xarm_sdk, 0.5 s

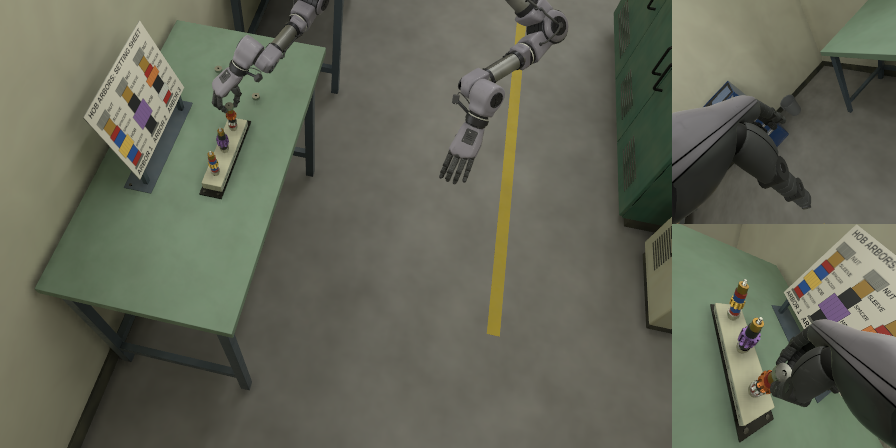R 463 -343 160, 0 1 -100, 85 -53 -1, 22, tips 15 28 124, 22 65 126, 5 65 125, -12 42 56, -28 40 52. L 408 432 305, 0 0 -100, -100 0 0, 96, tips 15 12 123, 26 -105 124, 5 -106 125, -16 -106 122, -40 -102 103. Base. Camera 1473 570 1677, -45 -21 -87, -48 88 3
right.set_servo_cartesian([463.2, -343.0, 160.1, -179.6, -0.7, 58.3])
right.set_gripper_position(197)
right.move_thumb(15.2, 27.9, 124.4)
right.move_index(22.1, 65.2, 125.7)
right.move_middle(5.0, 65.0, 124.8)
right.move_ring(-11.7, 42.0, 55.9)
right.move_little(-27.6, 39.8, 51.6)
left.set_servo_cartesian([407.8, 432.2, 305.0, -180.0, 0.1, -90.0])
left.set_gripper_position(850)
left.move_thumb(15.0, 12.0, 123.1)
left.move_index(25.9, -105.4, 124.4)
left.move_middle(5.0, -106.2, 125.3)
left.move_ring(-16.1, -106.3, 121.7)
left.move_little(-39.7, -102.0, 103.2)
base.move(0.0, 0.0, 0.0)

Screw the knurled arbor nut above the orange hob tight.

right.set_servo_cartesian([464.0, -343.2, 160.8, -179.8, -0.2, -4.6])
right.set_gripper_position(68)
right.move_thumb(16.6, 43.9, 119.7)
right.move_index(21.1, 57.3, 123.6)
right.move_middle(5.0, 58.3, 122.3)
right.move_ring(-11.6, 42.1, 55.7)
right.move_little(-27.4, 39.9, 51.5)
left.set_servo_cartesian([407.9, 432.0, 305.0, -180.0, 0.0, -90.0])
